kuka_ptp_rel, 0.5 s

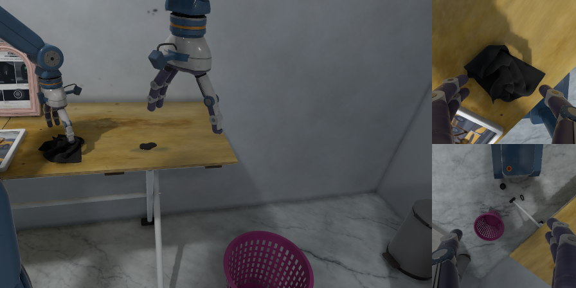R joints 170 -12 94 12 -74 -91, 496 -159 1068, 0 0 -100, 0 100 0, 126, tips 0 -75 146, 12 74 147, -12 74 147. L joints 143 23 99 -27 -44 83, 536 345 827, 0 0 -100, -21 -98 0, 110, tips 0 64 146, 12 -63 147, -12 -63 147. Torso joints 597. Camera 89 -451 1316, 75 40 -53, 52 -85 10

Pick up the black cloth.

L: PTP_REL {A1 -1.73, A2 -0.50, A3 -0.27, A4 0.44, A5 1.01, A6 -0.22}
L: GRIP(109.8)
